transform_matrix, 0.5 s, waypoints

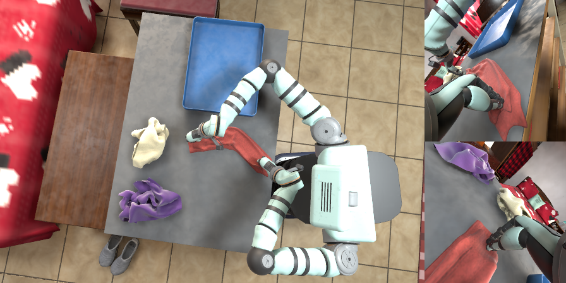R 650 -237 821, 0 0 -100, 99 11 1, 0, tips 12 34 106, 19 41 105, 3 39 106. L 359 -120 819, 0 0 -100, -71 70 0, 0, tips 11 -36 105, 18 -40 105, 4 -41 105. Base. Camera 578 -80 2034, 0 -12 -99, -100 4 0
right matrix: -0.109 0.994 0.005 0.650 0.994 0.109 0.003 -0.237 0.003 0.005 -1.000 0.821; gripper: 0.000; thumb: 0.012 0.034 0.106; index: 0.019 0.041 0.105; middle: 0.003 0.039 0.106
left matrix: -0.703 -0.711 0.004 0.359 -0.711 0.703 0.005 -0.120 -0.006 0.001 -1.000 0.819; gripper: 0.000; thumb: 0.011 -0.036 0.105; index: 0.018 -0.040 0.105; middle: 0.004 -0.041 0.105
base: 0.000 0.000 0.000

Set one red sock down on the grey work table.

right matrix: -0.109 0.994 0.005 0.649 0.994 0.109 0.003 -0.238 0.003 0.005 -1.000 0.816; thumb: 0.013 0.050 0.101; index: 0.017 0.032 0.101; middle: 0.004 0.034 0.103
left matrix: -0.703 -0.711 0.004 0.359 -0.711 0.703 0.004 -0.120 -0.006 0.001 -1.000 0.816; thumb: 0.014 -0.049 0.101; index: 0.017 -0.033 0.101; middle: 0.004 -0.036 0.103
